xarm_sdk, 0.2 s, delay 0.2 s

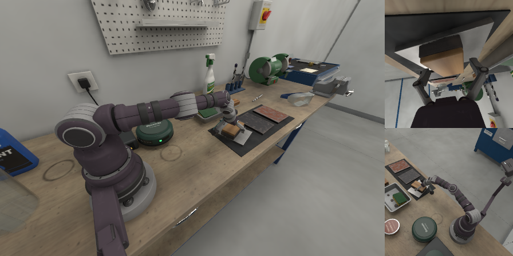R 467 -4 41, 57 15 -81, -25 97 0, 83. Camera 50 -270 399, 46 64 -62, 81 -58 0
arm.set_servo_cartesian([466.7, -3.9, 41.0, -179.8, 35.9, -165.2])
arm.set_gripper_position(771)

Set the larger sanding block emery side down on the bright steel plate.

arm.set_servo_cartesian([436.9, -12.0, 93.8, -179.8, 35.9, -165.2])
arm.set_gripper_position(850)
